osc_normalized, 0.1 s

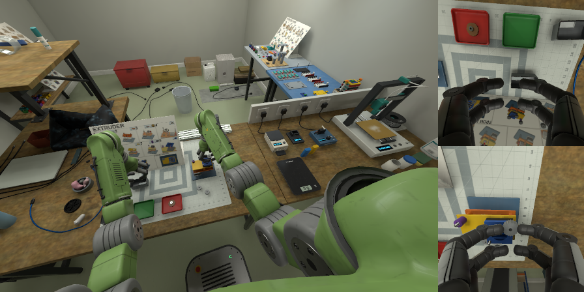R 562 -111 109, -13 0 -99, -2 -100 0, 19, tips 19 -18 131, 18 17 130, -18 11 128, -18 -12 128. L 543 250 139, 0 -4 -100, 2 100 -4, 22, tips 18 19 131, 18 -19 131, -18 -19 131, -18 19 131. Base. Camera 108 -22 789, 60 -19 -78, -29 -96 0

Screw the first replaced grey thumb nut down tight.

[0.010, 0.022, 0.001, -0.002, 0.000, -0.360, 0.94, 0.000, 0.000, 0.000, 0.000, 0.000, 0.000, 0.000, -0.007, 0.000, 0.000, 0.000, 0.000, 0.000, 0.000, 0.000, 0.000, 0.000, 0.000, 0.65, 0.000, 0.000, 0.000, 0.000, 0.000, 0.000, 0.000, 0.000, 0.000, 0.000, 0.000, 0.000, 0.000, 0.000, 0.000]
